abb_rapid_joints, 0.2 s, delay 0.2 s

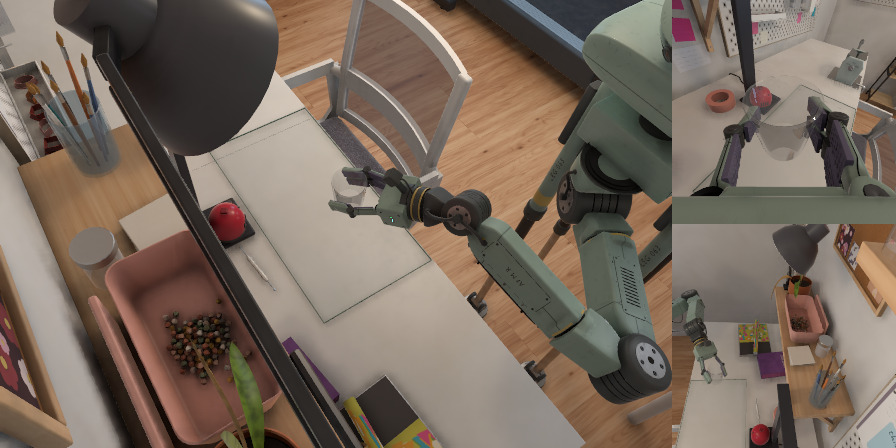R joints -55 91 69 135 104 41 -39, 653 -260 231, 45 -81 -37, -84 -52 12, 60. Torso joints 530. Camera 1037 247 1086, -32 -44 -84, -84 54 3
MoveAbsJ [-55.5,91.2,69.3,134.8,104.1,40.8,-39.1], vmax, fine, tool0;
g_MoveTo 60.0;
Set_torso [529.6];

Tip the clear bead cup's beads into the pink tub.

MoveAbsJ [-59.7,78.8,82.1,135.7,83.4,36.3,8.6], vmax, fine, tool0;
g_MoveTo 48.4;
